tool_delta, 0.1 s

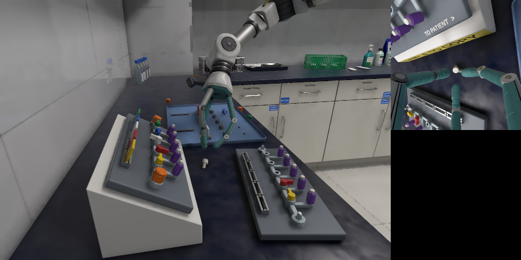R 29 273 570, -20 76 -62, 52 62 59, 23, tips 0 -18 200, 16 9 200, -16 9 199. Base. Camera 326, -1 38 92, 100 2 0

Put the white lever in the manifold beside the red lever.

R499500527501501502501t500499500i500500500m500500500 B500500500
